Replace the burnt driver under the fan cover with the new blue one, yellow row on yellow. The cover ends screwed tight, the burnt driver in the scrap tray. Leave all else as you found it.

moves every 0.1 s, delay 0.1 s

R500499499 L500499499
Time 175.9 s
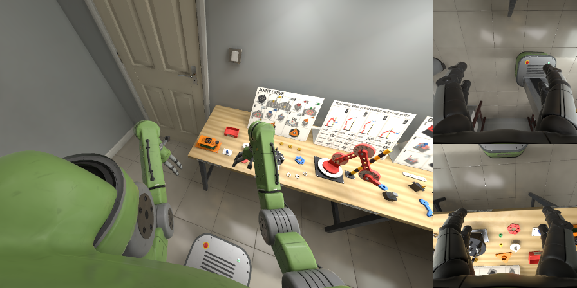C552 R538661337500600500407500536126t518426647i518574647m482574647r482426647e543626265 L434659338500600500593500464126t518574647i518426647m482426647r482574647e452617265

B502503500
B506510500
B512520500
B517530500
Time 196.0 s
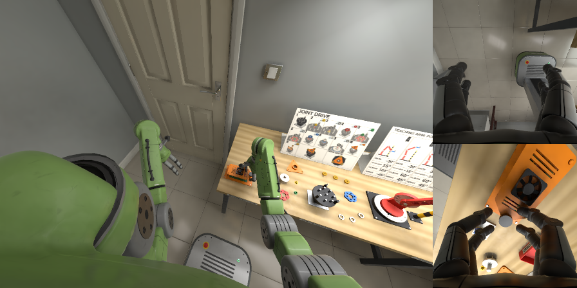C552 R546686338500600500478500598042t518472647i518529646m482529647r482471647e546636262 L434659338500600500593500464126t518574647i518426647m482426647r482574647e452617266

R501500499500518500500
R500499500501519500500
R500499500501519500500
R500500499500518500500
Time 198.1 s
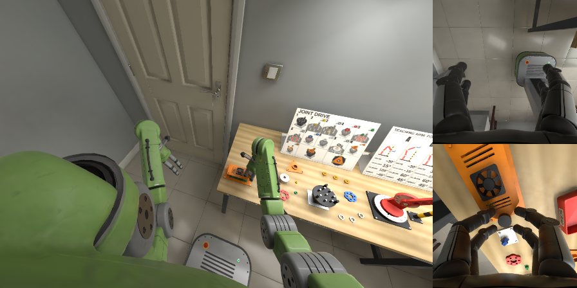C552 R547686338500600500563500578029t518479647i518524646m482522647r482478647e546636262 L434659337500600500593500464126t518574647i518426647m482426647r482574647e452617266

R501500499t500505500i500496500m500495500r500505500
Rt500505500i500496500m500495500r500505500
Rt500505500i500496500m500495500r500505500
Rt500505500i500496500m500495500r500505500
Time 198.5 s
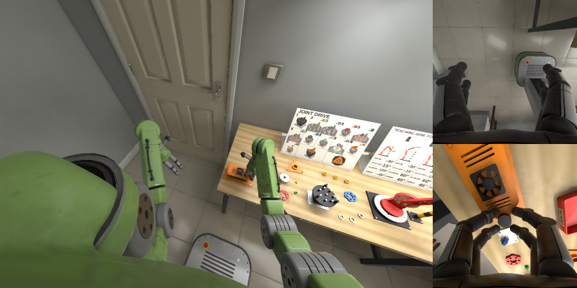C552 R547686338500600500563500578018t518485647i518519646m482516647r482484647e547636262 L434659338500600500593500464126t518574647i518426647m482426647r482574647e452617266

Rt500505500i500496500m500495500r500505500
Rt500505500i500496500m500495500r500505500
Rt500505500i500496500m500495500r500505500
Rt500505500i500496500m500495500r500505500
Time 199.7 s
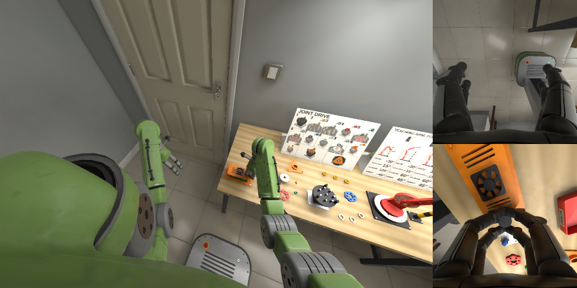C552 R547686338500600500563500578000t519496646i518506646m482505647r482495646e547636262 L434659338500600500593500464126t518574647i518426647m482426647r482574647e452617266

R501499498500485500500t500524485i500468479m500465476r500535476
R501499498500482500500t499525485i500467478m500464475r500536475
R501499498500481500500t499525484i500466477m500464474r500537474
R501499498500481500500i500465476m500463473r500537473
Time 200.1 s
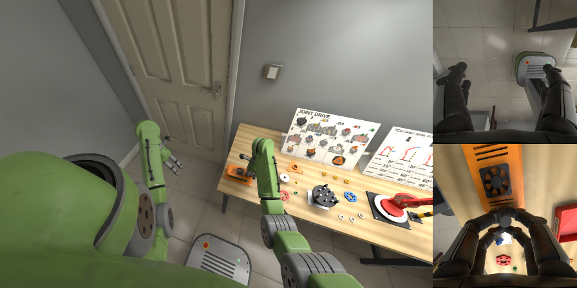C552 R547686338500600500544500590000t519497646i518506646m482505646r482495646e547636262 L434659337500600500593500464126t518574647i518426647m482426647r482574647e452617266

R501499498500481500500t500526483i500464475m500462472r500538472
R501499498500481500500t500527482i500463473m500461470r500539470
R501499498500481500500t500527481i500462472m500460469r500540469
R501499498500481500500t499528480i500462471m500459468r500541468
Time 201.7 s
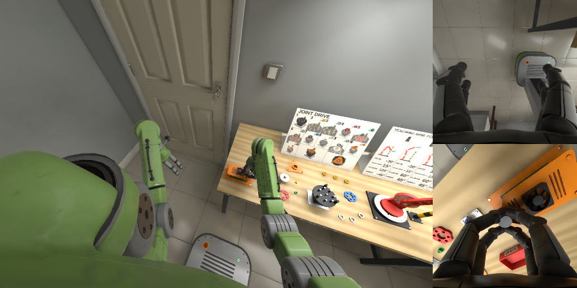C552 R547686338500600500437500578000t519497646i518506646m482505646r482496646e547635262 L434659338500600500593500464126t518574647i518426647m482426647r482574647e452617266

R502500499500482500500
R502500498500482500500
R501500498500482500500
R501500499500489500500
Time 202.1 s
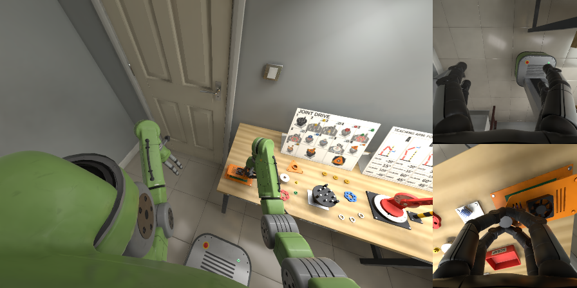C552 R547687338500600500418500558000t519497646i518506646m482505646r482496646e547635262 L434659338500600500593500464126t518574647i518426647m482426647r482574647e452617266

R501500499500496500500
hold
hold
R501499499500492500500
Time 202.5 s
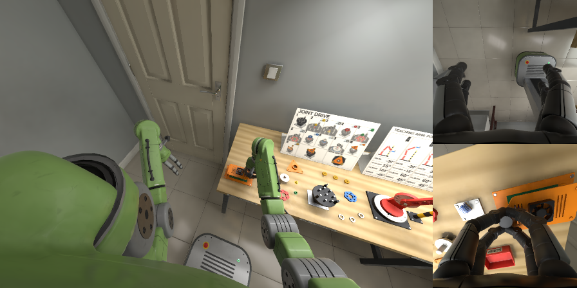C552 R547687339500600500414500552000t519497646i518506646m482505646r482495646e547635262 L434659338500600500593500464126t518574647i518426647m482426647r482574647e452617266

R501499499500484500500
R501499499501481500500t500526482i500463473m500461470r500539470
R501499498501481500500t500522486i500469479m500466477r500534477
R501499498500481500500t500525484i500465476m500463473r500537473
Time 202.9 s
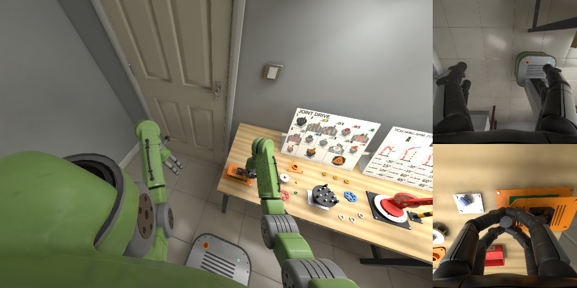C552 R547686338500600500405500532000t519497646i518506646m482505646r482495646e547635262 L434659337500600500593500464126t518574647i518426647m482426647r482574647e452617266

R501499499500481500500t500524484i500466477m500464474r500536474
R500499499500481500500t500522486i500469479m500466477r500534477
R500499498500481500500t500521487i500470481m500467479r500533479
R500499498500481500500m500468479r500532479
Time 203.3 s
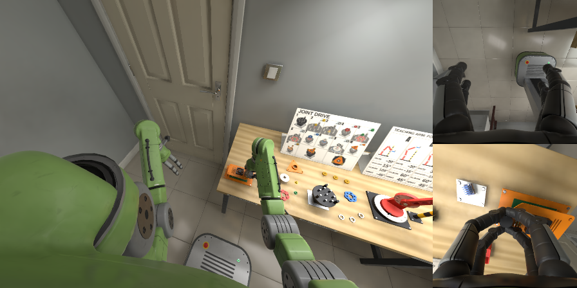C552 R547686338500600500400500503000t519497646i518507646m482505646r482495646e547635262 L434659337500600500593500464126t518574647i518426647m482426647r482574647e452617266

R500499498500481500500t499522486i500468479m500466477r500534477
R500499498500480500500t499525484i500465476m500463473r500537473
R500499498500480500500t500527481i500462471m500460468r500541468
R500500498500481500500t500529480i500460470m500458467r500542467
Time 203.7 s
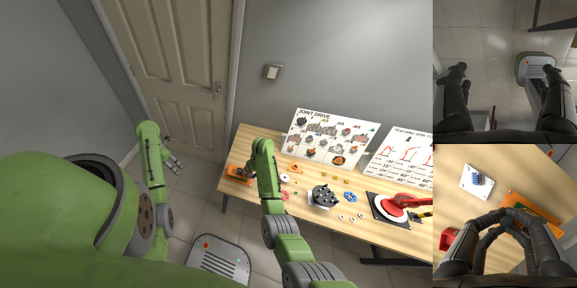C552 R547686338500600500403500474000t518497646i518507646m482504646r482495646e546634261 L434659337500600500593500464126t518574647i518426647m482426647r482574647e452617265

R500500498500481501500
R500499498500481501500m500459467
R500499498500481500500
R500499498500481500500
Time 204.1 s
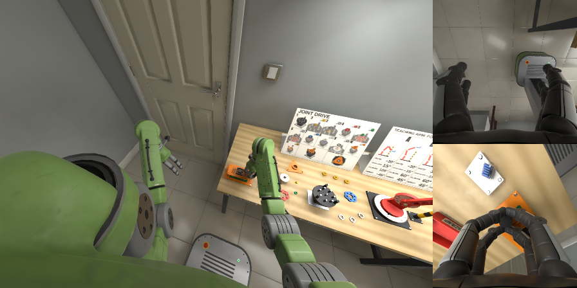C552 R546686338499600500415500448000t519497646i518506646m482504646r482495646e547634261 L434659337500600500593500464126t518574647i518426647m482426647r482574647e452617266

R500499498500481500500
R501499498500481500500
R501499497500481500500
R501499497500481500500
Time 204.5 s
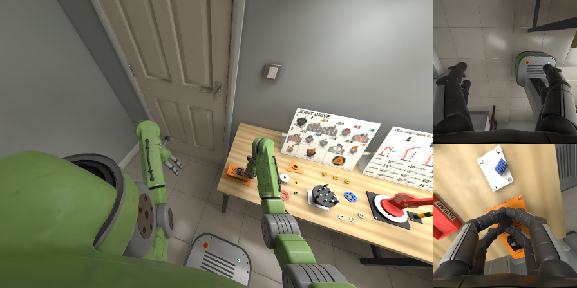C552 R546686338500600500433500426000t519497646i518506646m482504646r482495646e547633262 L434659337500600500593500464126t518574647i518426647m482426647r482574647e452617265

R501499497500481500500
R501499497500481500500
R501499498500481500500
R502499498500481500500
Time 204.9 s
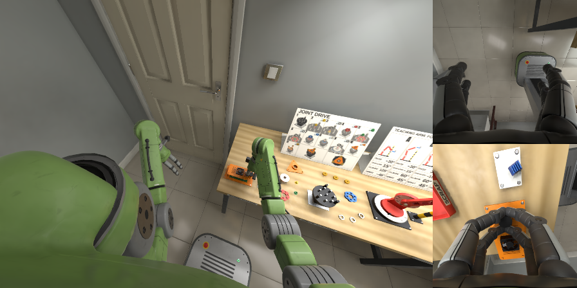C552 R546686338500600500457500410000t519497646i518506646m482504646r482495646e547633261 L434659337500600500593500464126t518574647i518426647m482426647r482574647e452617265

R502499498500481500500
R501499498500481500500
R501499497500481500500
R501498498500481500500
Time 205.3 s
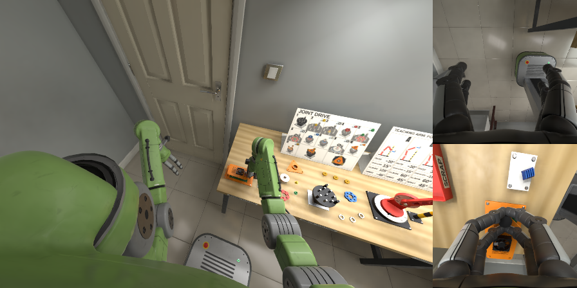C552 R546686338500600499484499401000t519497646i518506646m482504646r482495646e547632262 L434659337500600500593500464126t518574647i518426647m482426647r482574647e452617265

R501498498500481500500
R501498498501481500500
R502499498501481500500
R502499498500480500500
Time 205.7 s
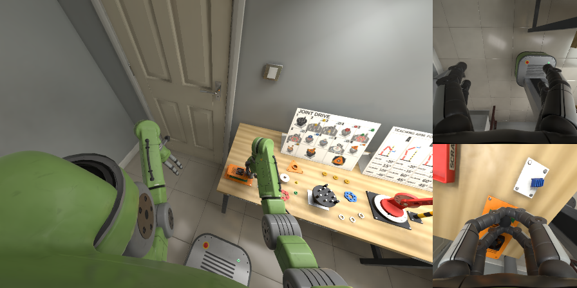C552 R546686338500600500513500401000t519497646i518506646m482504646r482495646e547632261 L434659337500600500593500464126t518574647i518426647m482426647r482574647e452617265

R501499499500481500500
R501499499500481500500
R502498499500481500500e500502501
R502498499500481500500
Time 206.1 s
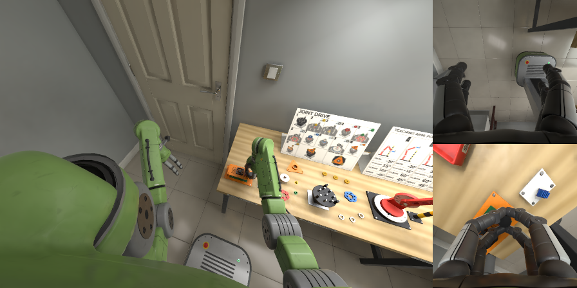C552 R546686338500600500541500409000t519497646i518506646m482504646r482495646e547631261 L434659337500600500593500464126t518574647i518426647m482426647r482574647e452617266

R502499499500481500500
R502499499501481500500
R502499498501481500500
R502499498500481500500
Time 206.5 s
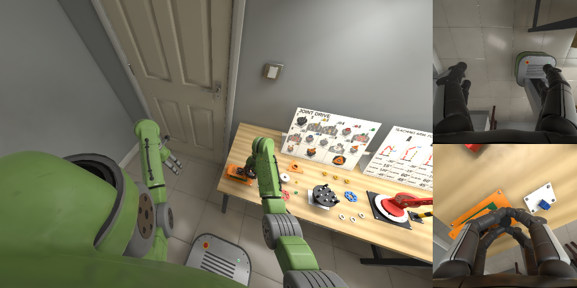C552 R547685338500600500565500424000t519497646i518506646m482504646r482495646e547631261 L434658337500600500593500464126t518574647i518426647m482426647r482574647e452617266

R502499499500481500500
R501499499500481500500
R501500499500481500500
R502500499500481500500
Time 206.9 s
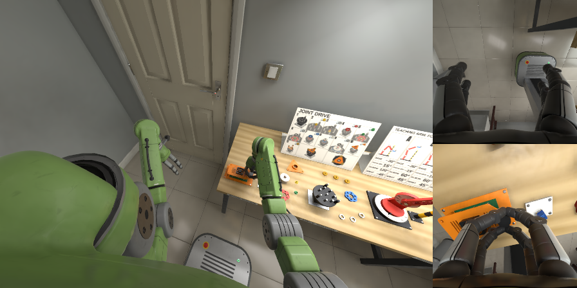C552 R547685338500600500584500446000t519497646i518506646m482504646r482495646e547630261 L434658337500600500593500464126t518574647i518426647m482426647r482574647e452617266

R502499499500481500500
R501499499500481500500
R500499499501481500500
R501499499501481500500
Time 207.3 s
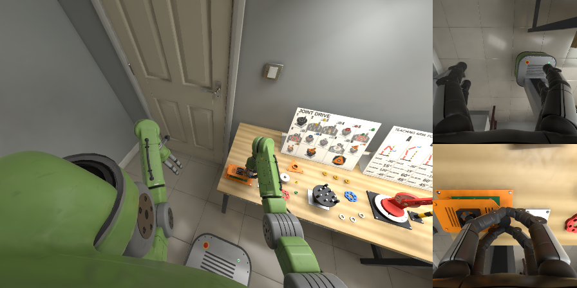C552 R547685338500600499596500472000t519497646i518506646m482504646r482495646e547629262 L434658337500600500593500464126t518574647i518426647m482426647r482574647e452617266

R501499498500481500500t500524485i500466477m500465475r500536474
R501500498500481500500t500521487i500471481m500469479r500532479
R501500499500481500500
R501499499500481500500
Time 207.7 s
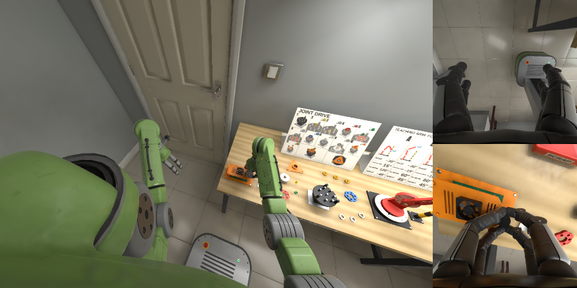C552 R547685338500600500600500501000t519497646i518507646m482504646r482495647e547629261 L434658337500600500593500464126t518574647i518426647m482426647r482574647e452617266

R500499499500481500500t499519489i500473484m500471482r500530481
R500499499500481500500t499513493i500480490m500478488r500522488
R500499499500482501500t499515492i500478488m500476486r500525486
R500499498500488501500t500518489i500474484m500472482r500529482
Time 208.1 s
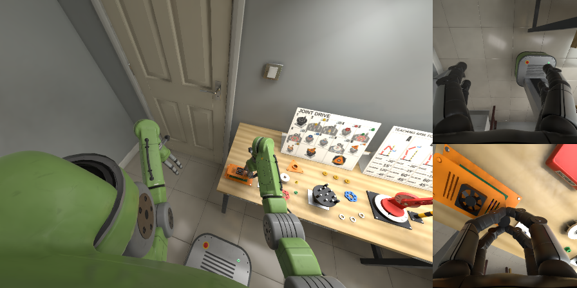C552 R547685338500600500596500529000t519497646i518507646m482505647r482495647e546628261 L434658337500600500593500464126t518574647i518426647m482426647r482574647e452617266

R500500498500496500500t500521487i500470481m500468478r500533478
hold
Rt499524485i500466478m500465475r500536475
R501499498t499521487i500470481m500468479r500533478
R500498499t500522486i500468479m500467477r500534476
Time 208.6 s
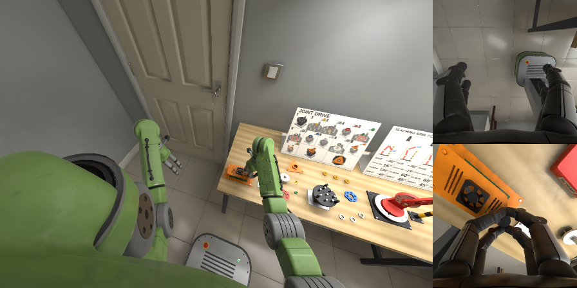C552 R547685338500600500593500536000t519497646i518507646m482504646r482495647e547628261 L434658337500600500593500464126t518574647i518426647m482426647r482574647e452617266

R500497499t500525484i500465476m500463473r500538473
R501496498t500527481i500462471m500460468r500541468
R501495498t499522486i500468479m500466476r500535476
Rm500467477r500534477
Rt499525484i500465476m500463473r500538473
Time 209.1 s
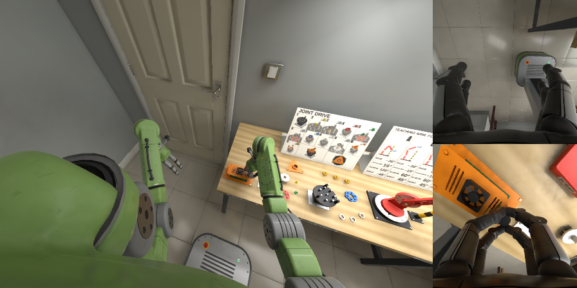C552 R547684338500600500594500535000t519497646i518507646m482504646r482495647e547627261 L434658337500600500593500464126t518574647i518426647m482426647r482574647e452617266

Rt500527481i500462471m500460468r500541468
Rt500529479i500460469m500459466r500542466
Rt500528480i500461470m500459467r500541467
Rt499517488i500472481m500471479r500529479
Rt499495498i500498496m500499495r500502495
Rt499479501i500517501m500520500r500481500
Rt500478502i500520502m500522501r500479501
Rt500481502
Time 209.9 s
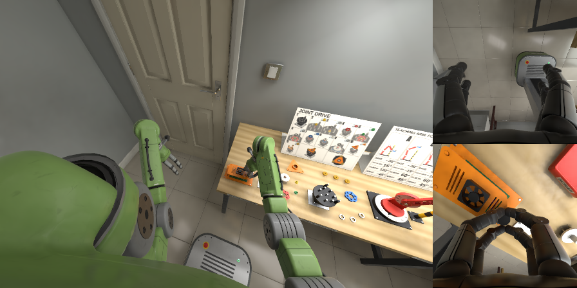C552 R547684338500600500594500535002t519491644i518509644m482508644r482492644e547627261 L434658337500600500593500464126t518574647i518426647m482426647r482574647e452617266

Rt500493501
hold
hold
hold
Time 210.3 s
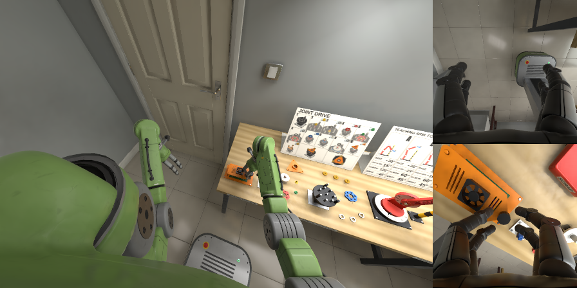C552 R547684338500600500594500535037t519473647i518526647m482527646r482474647e547627261 L434658338500600500593500464126t518574647i518426647m482426647r482574647e452617266

R499499499500503500500
R499499499500521500500
R500499499501541500500
R500499499501550500500
R500499499500551500500
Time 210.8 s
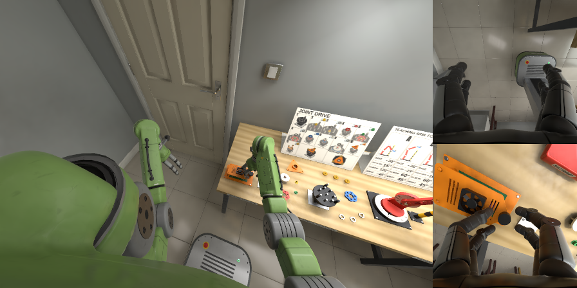C552 R547684338500600500600500505037t519473647i518526647m482527646r482474647e547628261 L434658338500600500593500464126t518574647i518426647m482426647r482574647e452617266

R500500499500551500500
R500500499500551500500
R500499498500551500500
R500499499500551500500
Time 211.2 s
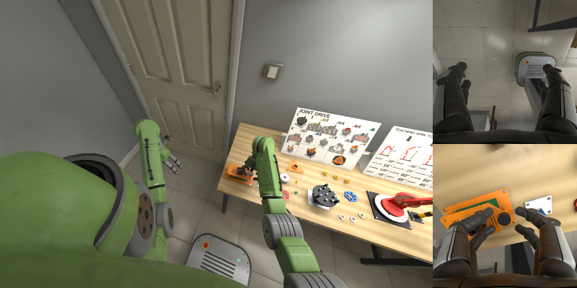C552 R546684338500600500576500435037t519473647i518526647m482527646r482474647e546630261 L434658337500600500593500464126t518574647i518426647m482426647r482574647e452617266

R500500499500551500500
R501499499500551500500
R501499499500551500500
R500499499500551500500
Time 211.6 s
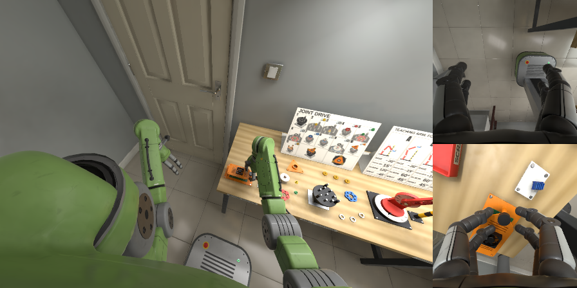C552 R546684338500600500509500400037t519473647i518526647m482527646r482474647e546632261 L434658337500600500593500464126t518574647i518426647m482426647r482574647e452617266

R500500499500551500500
R500499499500551500500
R501499499500551500500
R501500499500551500500
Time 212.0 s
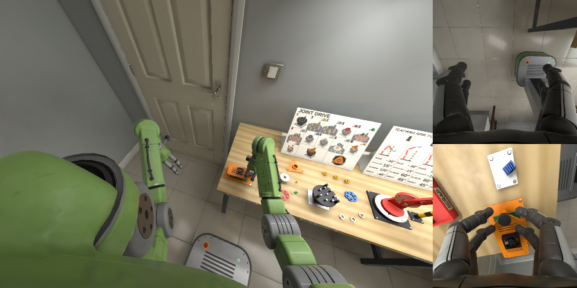C552 R546684338500600500438500422037t519473647i518526647m482527646r482474647e546633262 L434658337500600500593500464126t518574647i518426647m482426647r482574647e452617266

R500500499500551500500
R500499499500551500500
R500499499500551500500
R500499499500551500500
